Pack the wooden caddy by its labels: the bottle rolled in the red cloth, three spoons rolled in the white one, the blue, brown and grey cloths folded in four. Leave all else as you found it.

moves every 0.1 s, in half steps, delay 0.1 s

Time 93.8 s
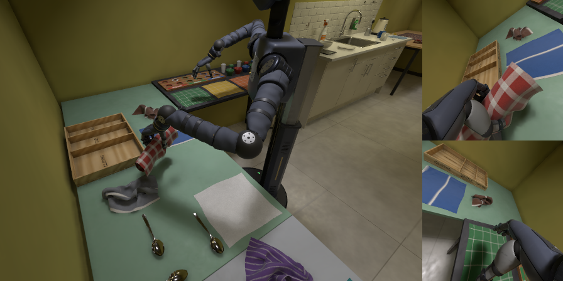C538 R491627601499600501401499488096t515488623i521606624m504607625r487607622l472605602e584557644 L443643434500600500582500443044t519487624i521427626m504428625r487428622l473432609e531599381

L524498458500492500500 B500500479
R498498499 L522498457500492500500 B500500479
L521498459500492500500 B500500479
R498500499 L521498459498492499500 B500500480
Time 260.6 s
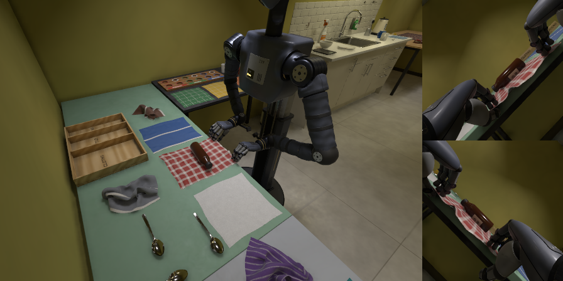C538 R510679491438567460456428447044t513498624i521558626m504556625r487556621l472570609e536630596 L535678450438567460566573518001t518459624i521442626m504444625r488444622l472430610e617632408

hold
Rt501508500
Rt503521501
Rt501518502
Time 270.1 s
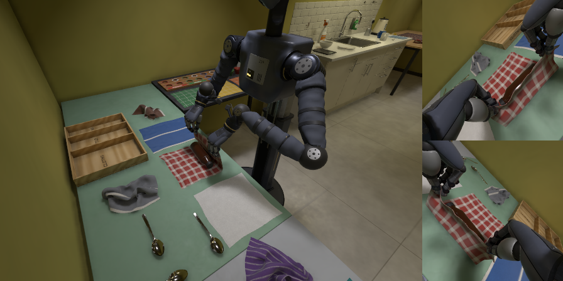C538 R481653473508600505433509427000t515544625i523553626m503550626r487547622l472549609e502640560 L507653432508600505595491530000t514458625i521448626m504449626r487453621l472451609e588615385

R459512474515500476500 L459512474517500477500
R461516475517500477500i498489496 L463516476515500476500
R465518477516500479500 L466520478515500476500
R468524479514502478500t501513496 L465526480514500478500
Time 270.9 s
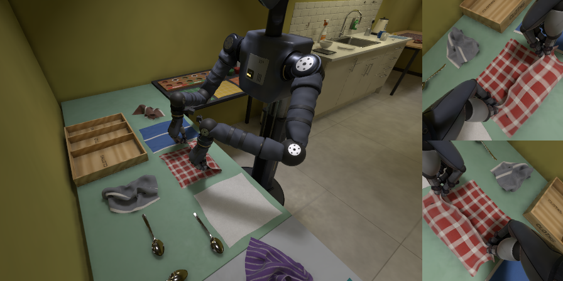C538 R469664465542587526443548433000t515544625i522553626m504550626r487547622l472549609e491635539 L494664424542587527585452523000t514458625i521448626m504449626r487453621l472451609e571615389

R498534499506500489500t501515494 L498534499506500489500
R502526501504500493500t502513496i499488496m500496498 L504526502504500493500
R504518502502500496500t502511496i499489496 L505518503502500496500
R502510501501500498500 L502508501501500498500
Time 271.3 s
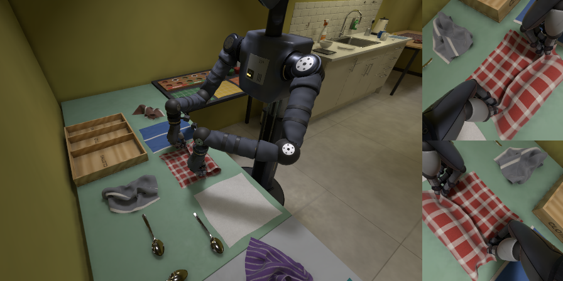C538 R469670465547583530446554435000t515544625i522552626m504550626r487547622l472549609e491635537 L494670424547583530582446521000t514458625i521448626m504449626r487453621l472451609e569616391

L500502500
hold
hold
hold
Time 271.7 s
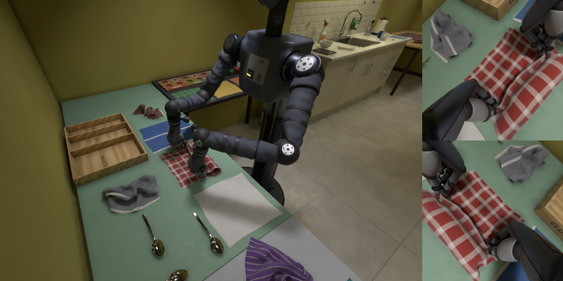C538 R469670465548583530446554435000t514543625i521552626m504549626r487547622l472549609e491635537 L494670424547583530581446521000t514458625i521448626m504449626r487453621l472451609e569616391

R498500499t501510497i500492498m501499499r500502500l500502501 L498500499t503484494i499511496m500503498r500498501l500499501
R495500497t501500499i500504501m500506500r500508501l499508501 L496500495t502497497i500501499m500495499r499491501l498493501
R493498496t501487500i500512500m500512500r500520502l500517501 L494500495t501511500i500489501m500488500r499484501l499484501
R493498496t500483499i499514500m500516500r499521502l500517500 L493500496t501515500i500485500m500485500r500483500l500483500
R494500495t500484499i499515499m500513499r500513500 L493498496t502516500i500482500
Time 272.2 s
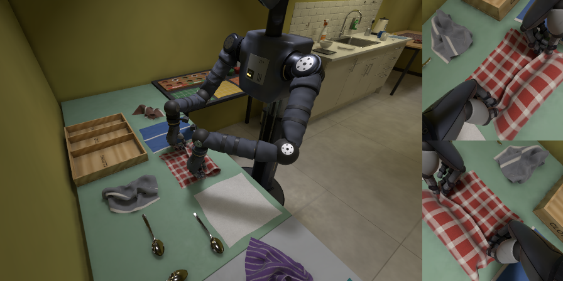C538 R467670464548583530446554435012t515534625i521561626m504560626r487564623l472564610e491634536 L493671423547583530581446521011t515466625i521442628m504438625r487438622l471437610e568616392

R494500495t500492499i500506499r501504498l501506499 L493498496t501509500r501494499l501494499
Rt500497500i500501499m500502500r501500498 Lt500503500i500496499
hold
L500500500t500499500
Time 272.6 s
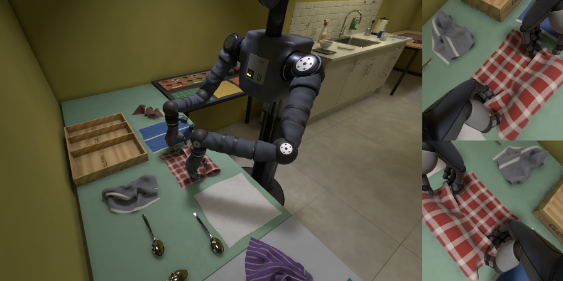C538 R467670463548583530446554435027t515526624i521567625m504567625r488568621l472570609e490634535 L492670423547583530581446521027t515475625i521432626m504433625r488433621l472431609e567616392

hold
hold
R489500494 L489500494
R480500487 L480498487
R475498483499500502500e478482486 L474496484499500502500
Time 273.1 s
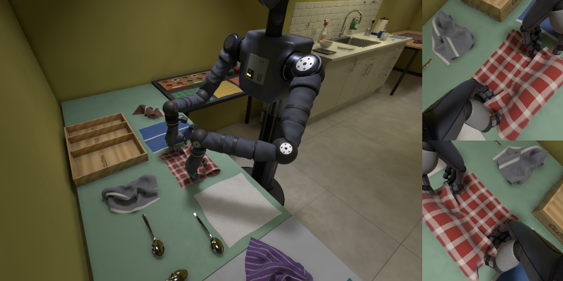C538 R465670463548583530446554435026t515526624i521567625m504567625r488568621l472570609e489633534 L491670422547583530581446521026t515474624i521432626m504433625r488432621l472431609e565615392

R474494484498500504500e471478496 L474494484498500504500
R482482491495500509500e479486505 L482484486495502509500
R493472496493500514500 L492470489494504515500
R498462499493500514500 L501462489494504515500
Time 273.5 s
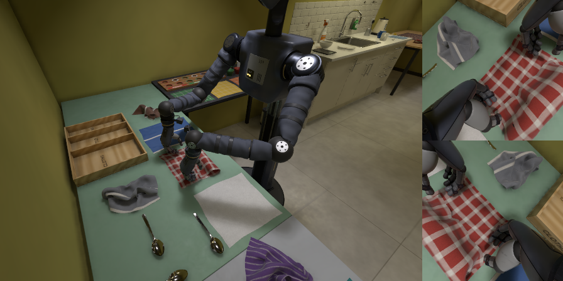C538 R460668459544586528444550434026t515526624i521567625m504567625r488568621l472570609e485630534 L486668418544586528584450521026t515474624i521432626m504433625r488432621l472431609e565614391

R503460499492500511500 L506460489494504512500e518484478
R500466500494500508500 L504466493494504511500
R499476502497500505500 L503476495
R499486502498500504500 L501488498499500502500
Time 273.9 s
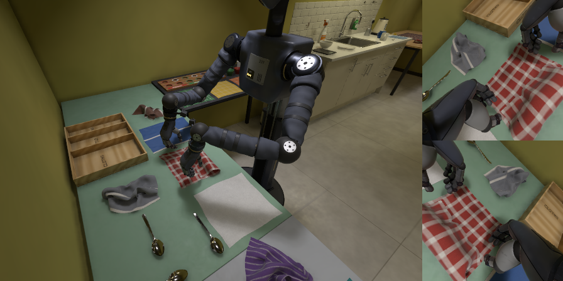C538 R460660459536590523440542432026t515526624i521567625m504567625r488568621l472570609e484630536 L486660416536590523589459521026t515474624i521432626m504433625r488432621l472431609e568611387

R500496500
hold
hold
R505486498497502505500t500496500i500504500m500504500r500504500l500504500 L505488496498502504500t500504500i500497500m500496500r500496500l501496500
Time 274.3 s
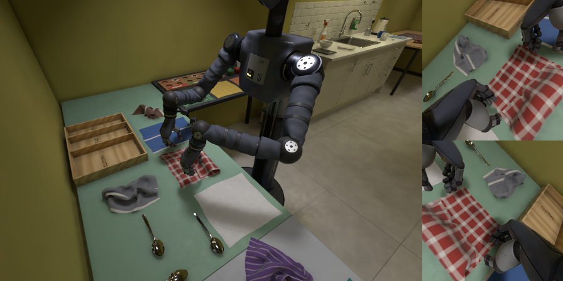C538 R460659459535591523439540431027t515526624i521567625m504567625r488568621l472570609e484630536 L486659416536591522589460521027t515474624i521432626m504433625r488432621l472430609e568611387

R513470498494504512500t500488500i500513500m500513500r500512500l500511500 L509474491495502509500t500512500i500488500m500487500r500487500l501490500
R522456500490506520500t500484500i500516500m500516500r500516500l500516500 L515462488493500514500t500516500i500484500m500483500r500484500l500483500
R530450500487508525500 L522454484491500518500r500488500l500487500
R535462498485510528500 L524454481489500517500m500494500
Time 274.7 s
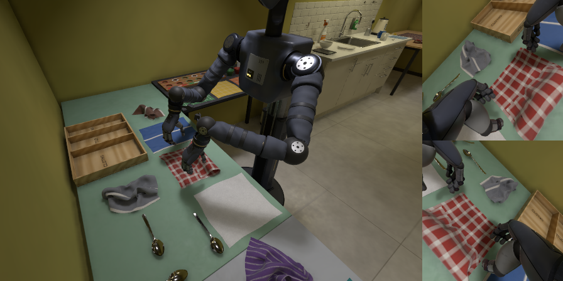C538 R464651459523596514432526432056t515512624i521583625m504583625r488583621l472585609e486632539 L489652413527595517593470522056t515488625i521417626m504417625r488417621l472415609e574609384

R538480497485510528500 L525460477489500517500
R541492499484508526500 L526466475489498517500
R545498501483508525500 L530468473489498517500
R549500501483508525500 L533468472489498517500
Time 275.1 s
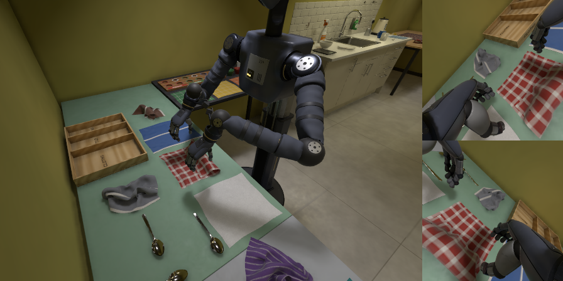C538 R472648458503600501424503435059t515509624i521584625m504584625r488585621l472587609e493636545 L494644408513599509596485525060t515490624i521416626m504416625r488416621l473413609e585605379

R554502501483508525500 L534470470489498517500
R558504501483508525500 L535470467489498517500
R563506501482508527500 L538474466489498517500
R566506503482508527500 L542476463489498517500
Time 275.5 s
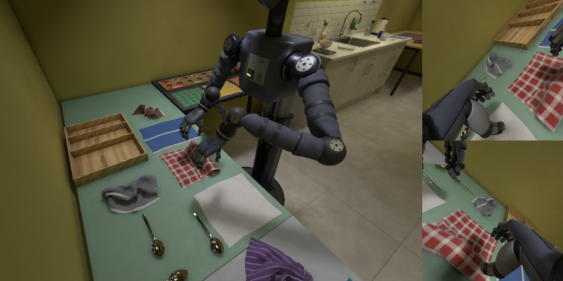C538 R486649458480597486422476442060t515509624i521584625m504584625r488585621l472587609e503641551 L503636399498600499596502527060t515490624i521416626m504416625r488416621l473413609e599601376

R568508504483508525500e549516523 L542480463489498517500
R563508504483508523500e544512519 L539484464492496516500
R557508503487506520500e543510513 L535490468494498512500
R544508503490504515500 L526494475493498510500
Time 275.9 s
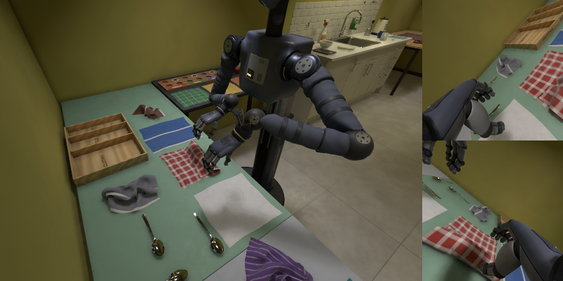C538 R499650458464590476425457450060t515509624i521584625m504584625r488585621l472587609e513644555 L511633391487599492595514529060t515490624i521416626m504416625r488416621l473413609e615593375

R529506501493504510500 L520496483495498506500
R513504500 L509498491
R504502500 L502500496
hold
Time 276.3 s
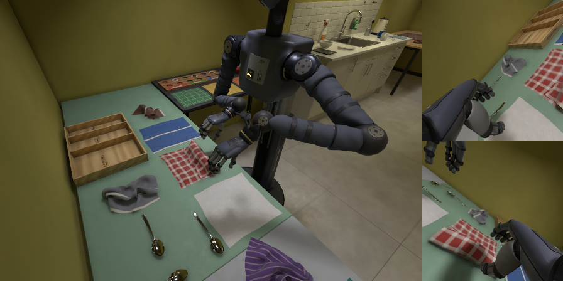C538 R502650458461588475425453453060t515509624i521584625m504584625r488585621l472587609e517645556 L513633389485598491594517529060t515490624i521416626m504416625r488416621l473413609e620589375

hold
Ri500501500
Rt516508501i500510499m500505501r500501500
Rt542529494i502528494m500517502r499511500l499503499
Rt553553478i504545483m500540496r498527498l495513495
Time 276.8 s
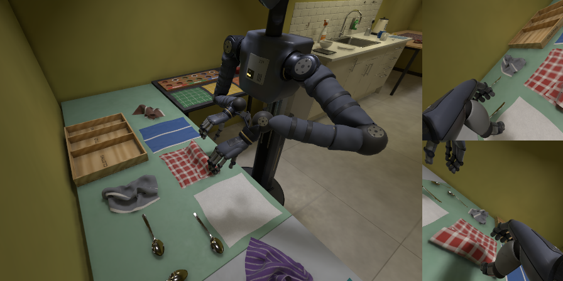C538 R502650458461589475425454452060t534518625i522596624m504591627r487588622l472587609e517645556 L513633389486599491594517529060t515490624i521416626m504416625r488416621l473413609e620589375

Rt537568461i505545475m501557481r496542489l492523489
Rt496570454i503526483r496545478l490528482
Rt484545469i501510491r497531480l493523481
Rt489519485i501506494m500510490
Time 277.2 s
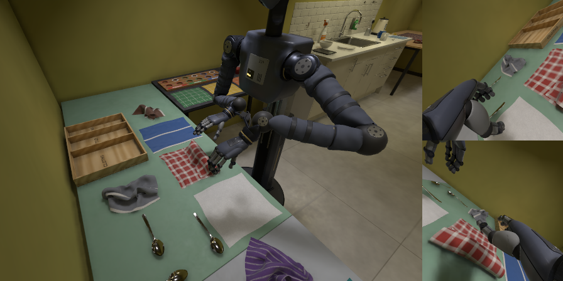C538 R502650458461589475425454452029t562599578i526639602m505647609r483640603l462618591e517645556 L513633389486599491594517529060t515490624i521416626m504416625r488416621l473413609e620589375

Rt494505496m500507493r499505495
R499502502l499501498
R501516503t497501501
R504532505
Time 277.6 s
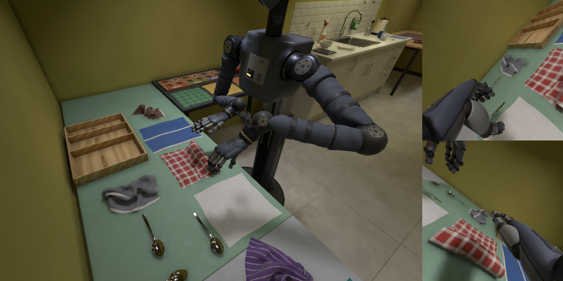C538 R501651458461589475425454452030t556604574i527643597m505654602r482645598l460622585e517645557 L512633389486599491594517529060t515490624i521416626m504416625r488416621l473413609e620589375

R506550505499500502500
R506566505e501496521
R507572504e499496515
R504570502e502498513
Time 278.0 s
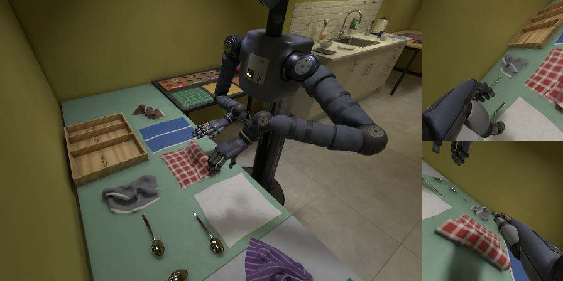C538 R503663459460588475426453453030t556604575i527644597m505654602r482645598l460622585e518644561 L513633389486599491594517529060t515490624i521416626m504416625r488416621l473413609e620589375

R501562503e503500508
R501554503
R502542501
R502528501
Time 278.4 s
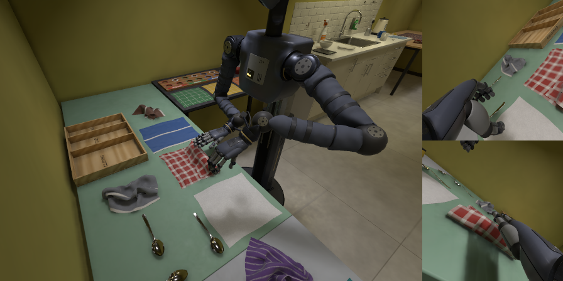C538 R503677459460588475426453453030t556604575i527644597m505654602r482645598l460622585e519644562 L512633389486599491594517529060t515490624i521416626m504416625r488416621l473413609e620590375

R500514500
R500504500
hold
hold
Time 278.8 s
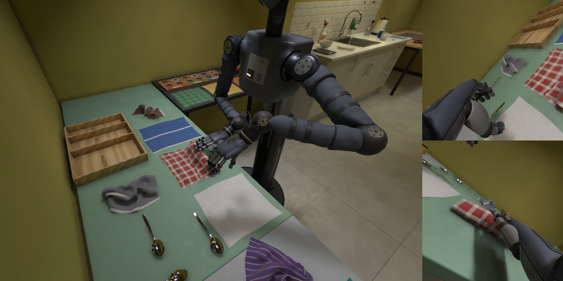C538 R503679459460588475426453453030t556604575i527644597m505654602r482645598l460622585e519644562 L512633389486599491594517529060t515490624i521416626m504416625r488416621l473413609e620590375

hold
R500502500
R500506500
R500506500
R500506500
R500506500
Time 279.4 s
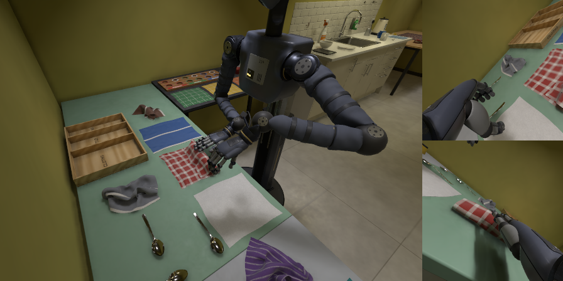C538 R503680459460588475426453453030t556604575i527644597m505654602r482645598l460622585e519644562 L512633389486599491594517529060t515490624i521416626m504416625r488416621l473413609e620590375

R500506500
R500506500
R499506502
R501506503i500499501
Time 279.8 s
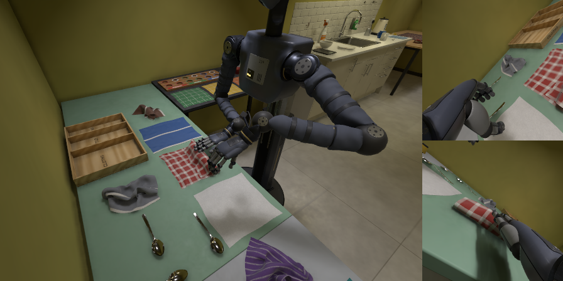C538 R503681459460588475426453453030t556604575i527645596m505654602r482645597l460622585e519644562 L513633389486599491594517529060t515490624i521416626m504416625r488416621l473413609e620590375

R502506501
R500506500i500498502r500499501
Ri500497503
Rr501499501
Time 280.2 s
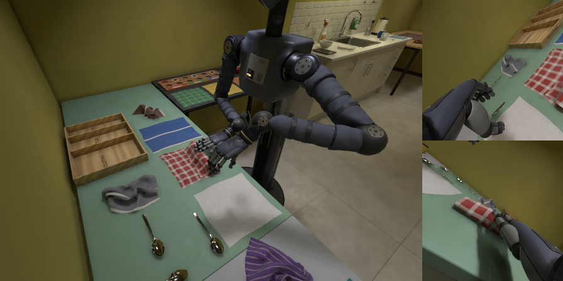C538 R503682459460588474426452453031t556604575i527645594m505654602r482646596l460622585e519644562 L513633389486599491594517529060t515490624i521416626m504416625r488416621l473413609e620590375

Rr501498502
hold
R498504499i499496504r500497503
R488504494
